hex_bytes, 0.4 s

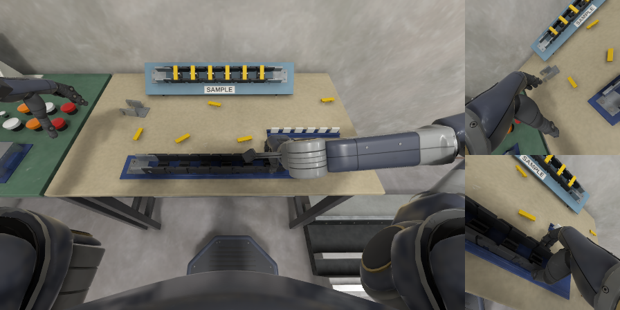R 121 486 281, -1 100 0, 0 0 100, 51, tips 15 13 124, 23 79 125, 6 79 125, -10 42 56, -22 42 51. L -437 344 333, 0 100 0, -18 0 -98, 96, tips 15 12 123, 21 -106 124, 4 -106 125, -13 -107 122, -28 -104 102. Base. Head 0 58. Camera 1375, 0 85 53, 100 0 0

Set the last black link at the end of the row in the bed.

7FB7FE81A8008008009E67EF73E82180A86581680785F816800800800800800800800800800800800800000800800800800800800800800800800800800800800800800800800800800
